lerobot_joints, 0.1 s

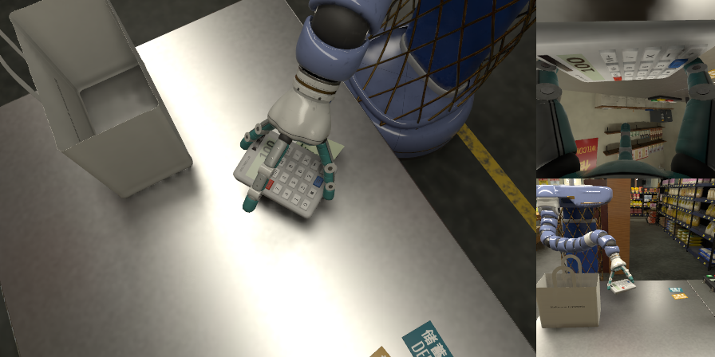R joints 2 18 -36 12 -50 -26 -46, 786 395 103, 57 33 -75, -11 94 34, 142, tips 0 -95 140, 77 45 143, -71 41 146. Torso joints 527. Camera 871 581 671, -13 -32 -94, -88 47 -4
{"j1.pos": 1.6, "j2.pos": 18.1, "j3.pos": -36.1, "j4.pos": 11.9, "j5.pos": -49.6, "j6.pos": -26.1, "j7.pos": -46.2, "grip.pos": 100, "thumb_x.pos": 0.0, "thumb_y.pos": -95.5, "thumb_z.pos": 139.7, "index_x.pos": 76.7, "index_y.pos": 45.4, "index_z.pos": 143.3, "middle_x.pos": -71.3, "middle_y.pos": 40.9, "middle_z.pos": 146.4, "t1.pos": 527.0}

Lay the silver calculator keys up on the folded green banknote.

{"j1.pos": -3.8, "j2.pos": 15.8, "j3.pos": -36.4, "j4.pos": 14.6, "j5.pos": -57.4, "j6.pos": -26.9, "j7.pos": -50.2, "grip.pos": 100, "thumb_x.pos": 0.0, "thumb_y.pos": -88.1, "thumb_z.pos": 143.5, "index_x.pos": 68.9, "index_y.pos": 34.4, "index_z.pos": 148.2, "middle_x.pos": -71.3, "middle_y.pos": 40.9, "middle_z.pos": 146.4, "t1.pos": 527.1}
